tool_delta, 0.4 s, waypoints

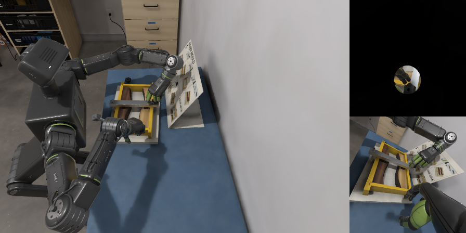R -153 820 566, 0 100 0, 46 0 89, 49, tips 15 15 125, 24 79 125, 7 79 125, -10 40 66, -21 39 59. L -66 832 802, 0 100 0, 77 0 64, 49, tips 15 -15 125, 23 -79 125, 6 -79 125, -10 -40 66, -22 -39 60. Base. Camera 946, 3 77 64, 100 -4 0

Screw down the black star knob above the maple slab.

R500500500t500500500i500500500m500500500l499500499 L500500501500500434499t500501500i500501500m500499500r500500501l500500500 B500500500
